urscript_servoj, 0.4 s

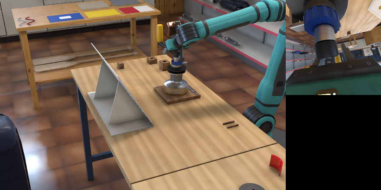R joints -8 -16 117 -53 80 95, 522 -112 1026, 17 -76 -62, 98 22 0, 50. Camera 884 1492 1648, -12 -88 -47, -99 15 -2
servoj([-0.1378, -0.2820, 2.0390, -0.9176, 1.3898, 1.6657])
rq_move(139)

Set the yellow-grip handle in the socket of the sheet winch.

servoj([-0.2054, -0.2885, 1.8994, -0.9090, 1.5329, 1.5915])
